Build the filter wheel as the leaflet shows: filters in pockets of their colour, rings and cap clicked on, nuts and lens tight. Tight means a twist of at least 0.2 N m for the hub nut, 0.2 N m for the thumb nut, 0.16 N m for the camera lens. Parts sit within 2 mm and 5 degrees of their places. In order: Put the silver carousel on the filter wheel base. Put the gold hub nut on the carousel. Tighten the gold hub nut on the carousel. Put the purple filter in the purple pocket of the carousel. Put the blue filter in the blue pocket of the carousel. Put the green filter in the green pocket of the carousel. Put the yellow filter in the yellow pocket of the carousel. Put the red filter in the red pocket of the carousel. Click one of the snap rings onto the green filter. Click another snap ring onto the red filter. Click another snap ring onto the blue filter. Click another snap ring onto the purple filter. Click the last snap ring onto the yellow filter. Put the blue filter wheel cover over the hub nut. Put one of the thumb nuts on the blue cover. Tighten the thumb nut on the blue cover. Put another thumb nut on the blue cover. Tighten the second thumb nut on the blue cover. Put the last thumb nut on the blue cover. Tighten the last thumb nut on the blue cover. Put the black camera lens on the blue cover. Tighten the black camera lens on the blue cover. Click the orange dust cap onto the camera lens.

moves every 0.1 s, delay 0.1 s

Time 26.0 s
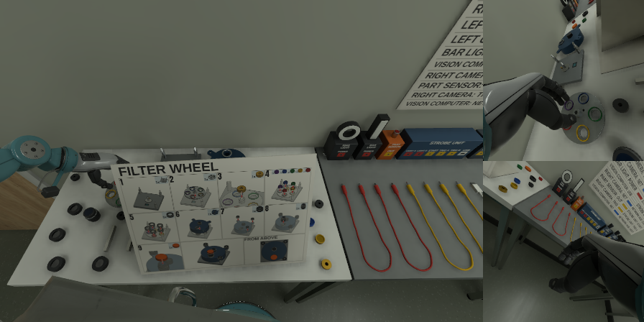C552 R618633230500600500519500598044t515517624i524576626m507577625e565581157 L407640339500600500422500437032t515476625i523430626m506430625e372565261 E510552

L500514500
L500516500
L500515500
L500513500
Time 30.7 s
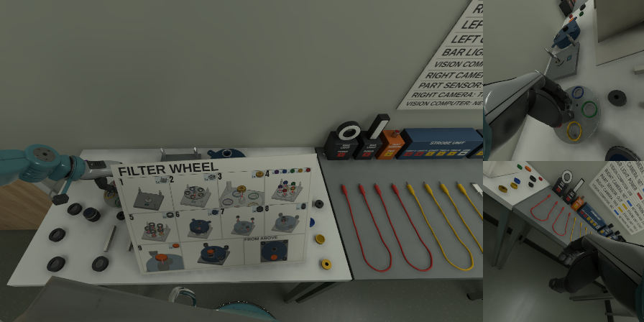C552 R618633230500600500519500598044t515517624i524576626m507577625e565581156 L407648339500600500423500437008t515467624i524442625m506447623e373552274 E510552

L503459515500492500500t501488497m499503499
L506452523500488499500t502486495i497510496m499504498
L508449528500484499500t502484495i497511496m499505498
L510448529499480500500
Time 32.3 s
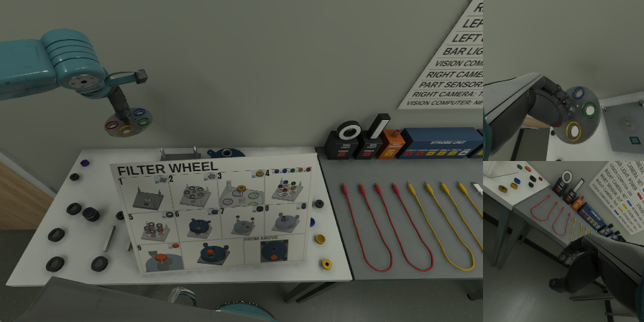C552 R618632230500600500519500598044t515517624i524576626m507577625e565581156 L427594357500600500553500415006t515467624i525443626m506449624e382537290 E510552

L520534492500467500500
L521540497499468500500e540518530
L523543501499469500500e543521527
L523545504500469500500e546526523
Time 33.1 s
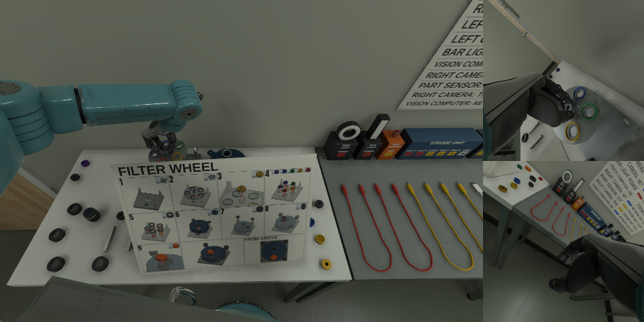C552 R618633230500600500519500598044t515517624i524576626m507577625e565581156 L445626356501600499599499490006t514467624i525443626m506449624e416555311 E510552

L505515501501495500500
L501507500
hold
L500499500500500500500
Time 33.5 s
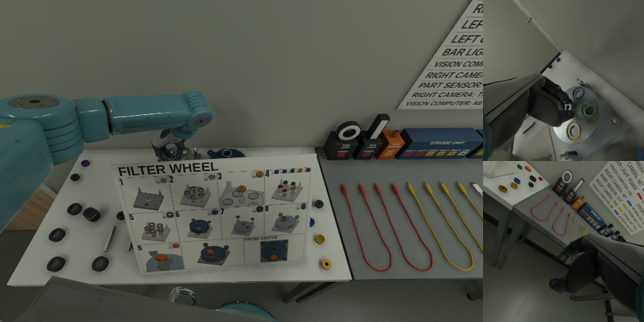C552 R618633230500600500519500598044t515517624i524576626m507577625e565581156 L447634357501600500600499501006t515466624i524442626m506449624e423561311 E510552

L500499500
L500499500500500501500
L501501499501498503500i497517493
L502502499502497504500
L502504498502497504500
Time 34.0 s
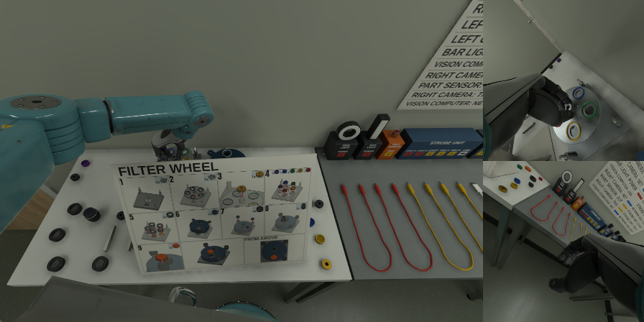C552 R618633230500600500519500598044t515517624i524576626m507577625e565581156 L447634357499600500600501502006t515466624i524442626m506449624e424561312 E510552

L501504498502498503500
L500505499501499502500
L500505500
L500505500
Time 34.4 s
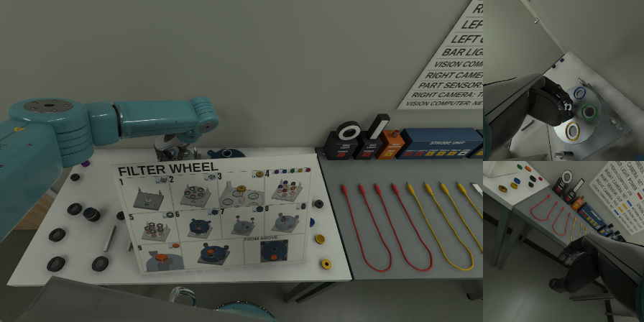C552 R618633230500600500519500598044t515517624i524576626m507577625e565581156 L448636356494600503600506505006t514466624i526443626m506448624e426563312 E510552

L500505500t505484494m501501500
L500506500
L500507500
L500500500
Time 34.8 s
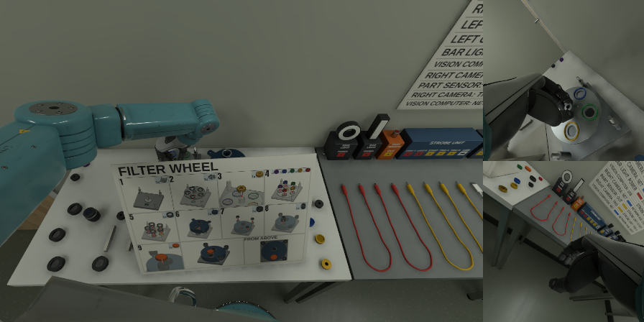C552 R618633230500600500519500598044t515517624i524576626m507577625e565581157 L447638357494600503600506505005t514466624i526443626m506449624e427563312 E510552

hold
hold
hold
Lt506484495
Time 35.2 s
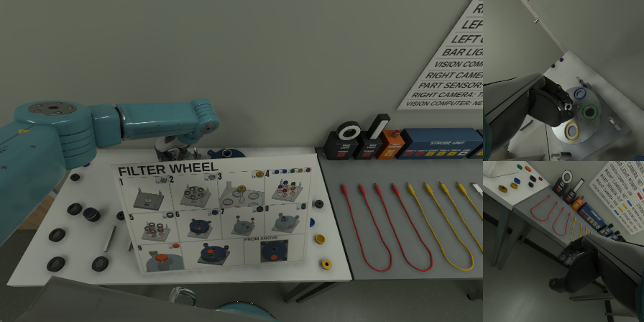C552 R618633230500600500519500598044t515517624i524576626m507577625e565581156 L447637356494600503600506505006t515466624i526443626m507448625e427563311 E510552

L500500500
hold
L500502500
hold
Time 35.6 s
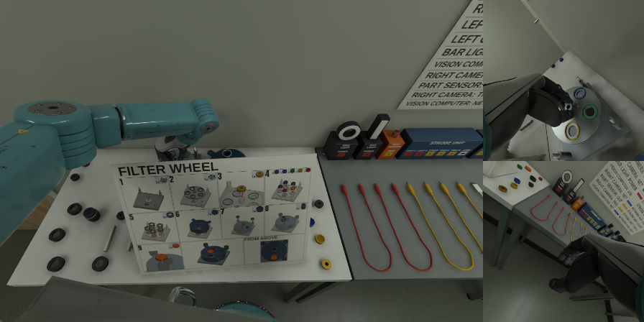C552 R618633230500600500519500598044t515517624i524576626m507577625e565581157 L447637356494600503600506505006t515466624i526443626m507448625e427563311 E510552

L500502499
L500503499
L500503500
L500501500
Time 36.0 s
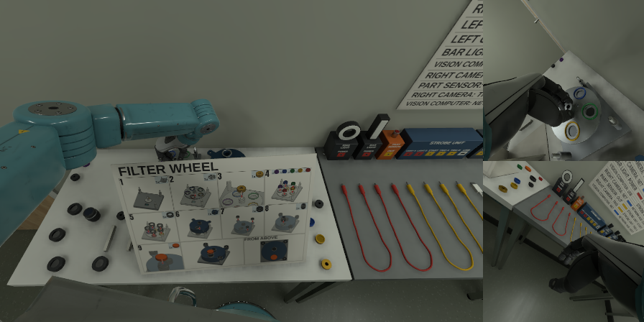C552 R618633230500600500519500598044t515517624i524576626m507577625e565581157 L447637356494600503600506505006t515467624i526443626m507449625e427563311 E510552

hold
L501501500
L501500499
L500500498t507484495
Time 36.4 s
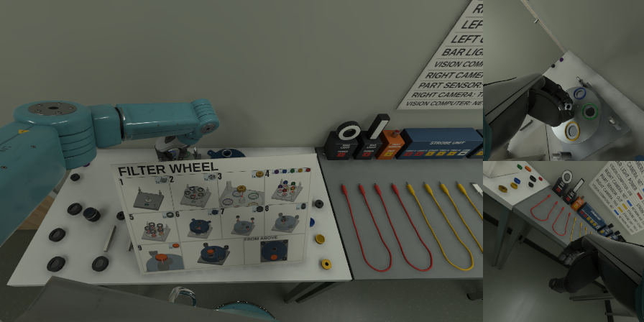C552 R618633230500600500519500598044t515517624i524576626m507577625e565581157 L448637356494600503600506505006t515466624i526443626m507449625e427563311 E510552

L499500499
L498499501
L498500501
L499501501
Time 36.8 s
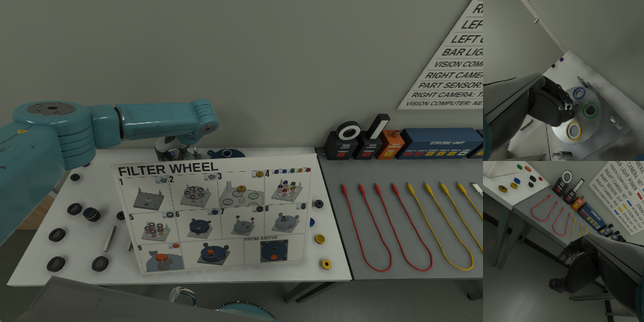C552 R618633230500600500519500598044t515517624i524576626m507577625e565581157 L447637356494600503600506505006t517467624i526443626m507449624e427563311 E510552

L499502500
L500503500t505483494m500499500
hold
hold
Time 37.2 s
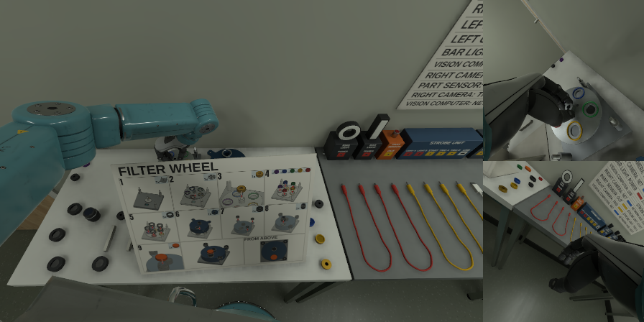C552 R618633230500600500519500598044t515517624i524576626m507577625e565581157 L447637357494600503600506505006t517467624i526443626m507449624e427564311 E510552

L499501499
L500501500
L500501501
L501500502
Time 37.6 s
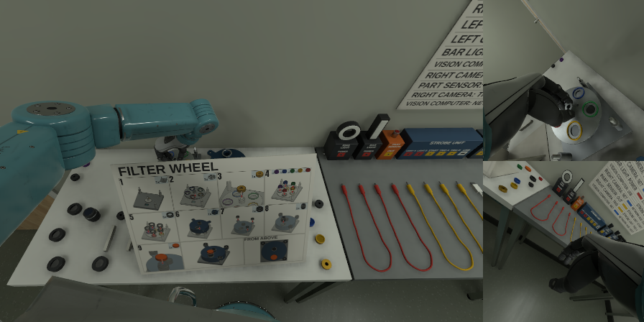C552 R618633230500600500519500598044t515517624i524576626m507577625e565581157 L447637356494600503600506505006t517467624i526443626m507449624e427563311 E510552

hold
L502501501
L501502500
hold
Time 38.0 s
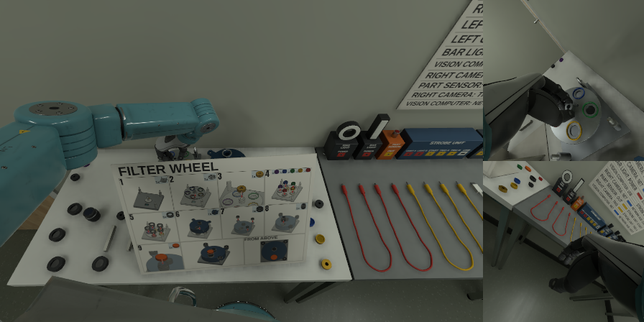C552 R618633230500600500519500598044t515517624i524576626m507577625e565581157 L447637357494600503600506505006t517467624i526443626m507448624e427564311 E510552

L500502500
hold
L501501499
L502501499
L502501499
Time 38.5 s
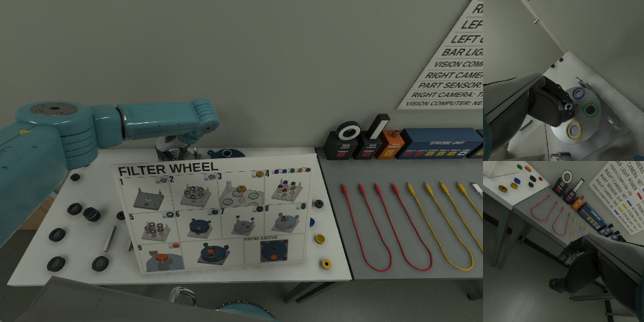C552 R618633230500600500519500598044t515517624i524576626m507577625e565581157 L448637357494600503600506505006t517467624i526443626m507448624e427564311 E510552

L501500498
L501500498
L500502499t504484495i495516493m500501500
hold
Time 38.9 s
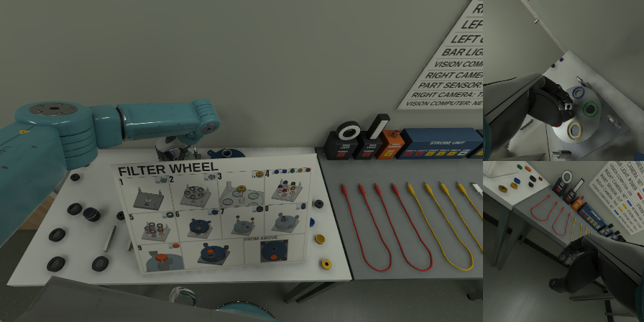C552 R618633230500600500519500598044t515517624i524576626m507577625e565581157 L448637356494600503600506505006t517467624i526443626m507448624e427564311 E510552

L499502500
hold
L499501498
L499501497
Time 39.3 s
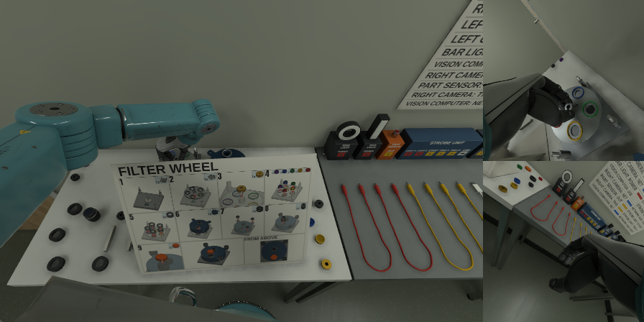C552 R618633230500600500519500598044t515517624i524576626m507577625e565581157 L448637357494600503600506505006t516467624i525443626m507449624e427564311 E510552

L498501498
L498500499
L497500500
hold
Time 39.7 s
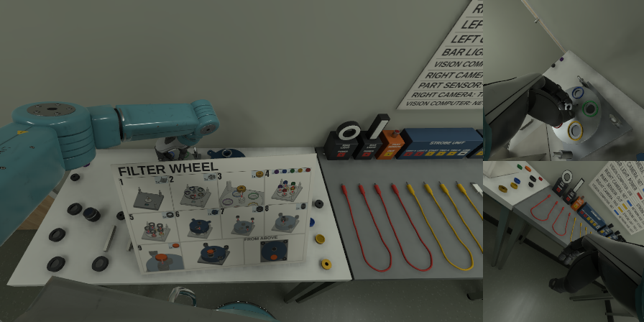C552 R618633230500600500519500598044t515517624i524576626m507577625e565581157 L448637356494600503600506505006t516467624i525443626m507449624e426564311 E510552

L499498501
hold
L500500501
L500503500
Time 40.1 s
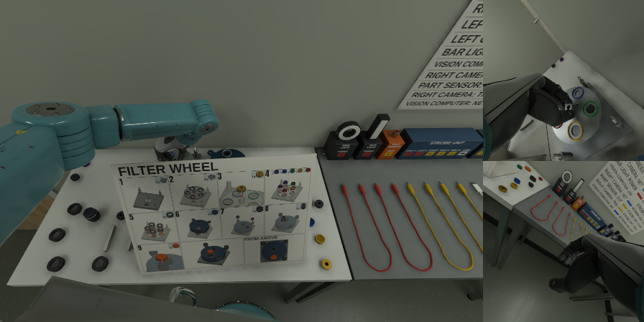C552 R618633230500600500519500598044t515517624i524576626m507577625e565581157 L447637356494600503600506505006t516467624i525443626m507449624e426564311 E510552

L500504500
L500504500
L499502501
L499501501
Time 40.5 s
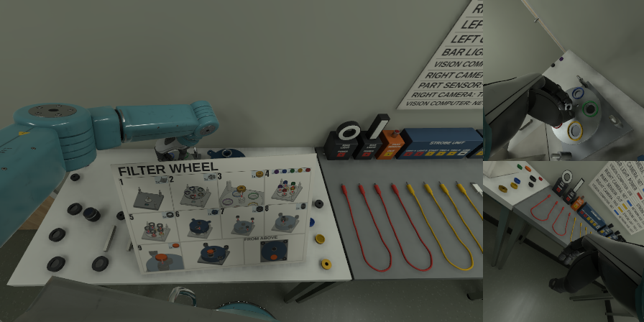C552 R618633230500600500519500598044t515517624i524576626m507577625e565581157 L447638356494600502600506505006t516467624i525443626m507449624e427564311 E510552

L499501500
L499502500
L499502500499500499500
L500503500
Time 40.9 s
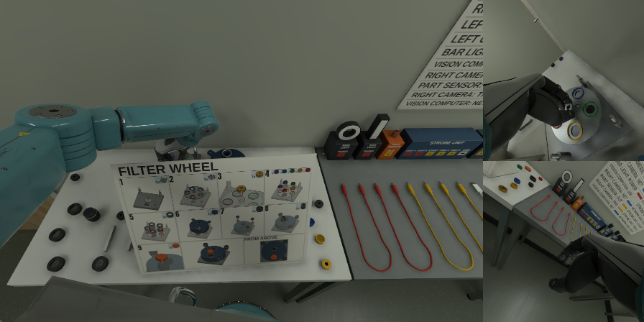C552 R618633230500600500519500598044t515517624i524576626m507577625e565581157 L447639356494600503600506505006t516467624i525443626m506449624e427564311 E510552

hold
L500501500t503483494i496516493m500499500
L500501500
L500502500500500499500
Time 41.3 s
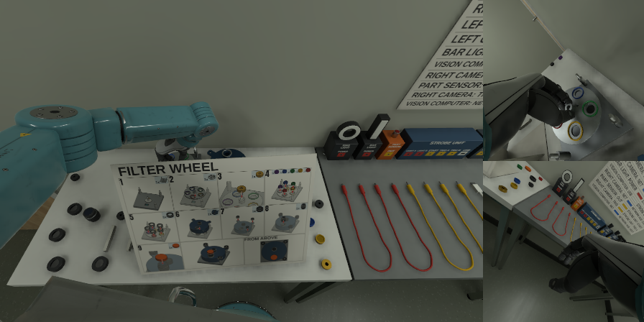C552 R618633230500600500519500598044t515517624i524576626m507577625e565581157 L447640356495600502600505505006t516467624i525443626m506449624e427565311 E510552

L500503500
L499503500
L500503500
L500503500
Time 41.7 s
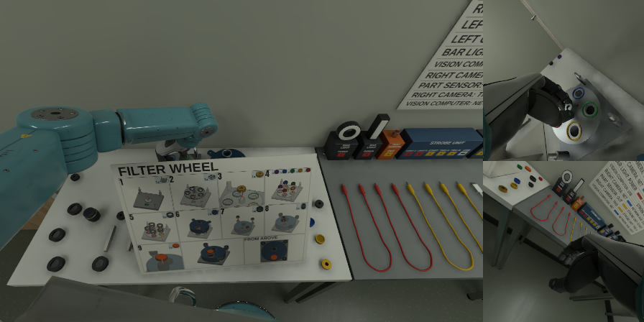C552 R618633230500600500519500598044t515517624i524576626m507577625e565581156 L447641356496600502600504505006t515467624i525443626m506448624e427565311 E510552

L499504500
L500503500
L500503500
L500503500
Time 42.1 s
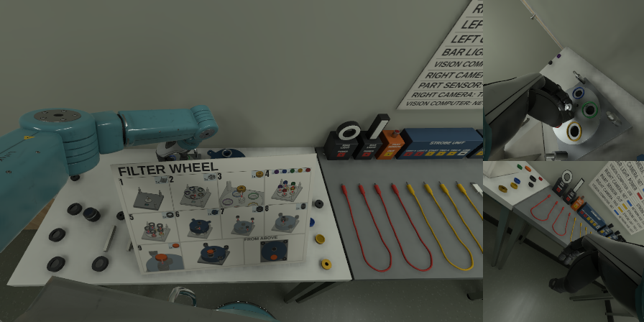C552 R618633230500600500519500598044t515517624i524576626m507577625e565581157 L447642356496600502600504505006t515467624i525443626m506448624e427566310 E510552

L500503500
L499503500
L499503500
L499503500
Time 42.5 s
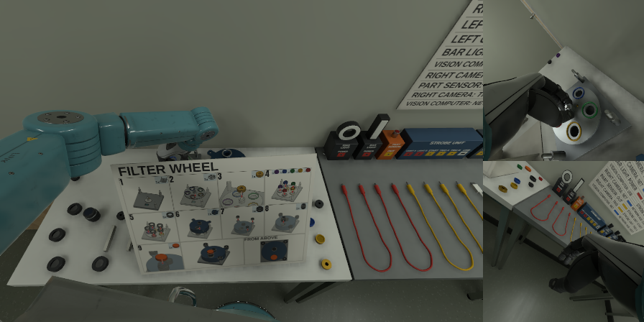C552 R618633230500600500519500598044t515517624i524576626m507577625e565581156 L447644356496600502600504505006t515467624i525443626m506448624e428567310 E510552

L500503501
L500503501t506483494m500501500
L500504500
hold
